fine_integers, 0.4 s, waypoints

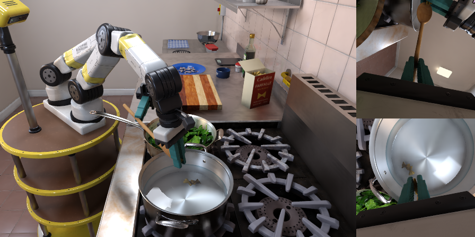R 18 -814 127, 13 -10 -99, -99 -10 -12, 10. L 44 -599 190, -82 -49 -29, -21 -22 95, 11. Camera -427 -1225 624, 63 59 -50, 68 -73 0
1794,-81437,12742,-23060,20982,-2518,1044,4350,-59855,19025,17222,-8931,-7593,1083

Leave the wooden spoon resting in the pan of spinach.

1746,-81445,12750,-23055,20979,-2529,747,4315,-59898,19019,17178,-8955,-7602,0
